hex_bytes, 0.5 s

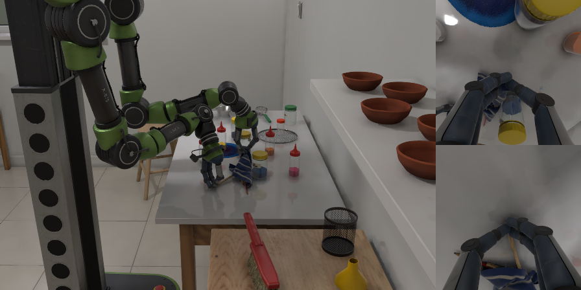R -24 712 1422, 0 100 -1, -62 1 79, 0, tips 0 -5 143, 12 4 146, -12 7 146. L 101 663 1611, 0 100 -5, 97 1 26, 0, tips 0 3 143, 12 -3 145, -12 -6 146. Base. Camera 728, 0 37 93, 100 1 0

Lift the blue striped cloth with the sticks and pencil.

800800800800800800FFF80080080080080080080080080084C84B7A17E6834769FFF800800800800800800800800800800800800
